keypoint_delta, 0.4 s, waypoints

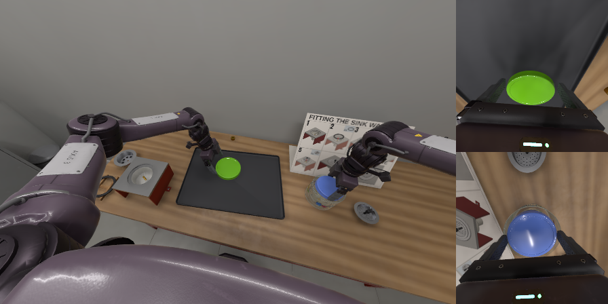R 423 569 288, 0 100 0, -40 0 -92, 105. L -55 635 454, 33 94 -8, 22 0 97, 110. Base. Camera 681, 0 77 63, 100 0 0

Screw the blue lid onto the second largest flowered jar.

R500501500501499504498499496 L500500500 B500500500
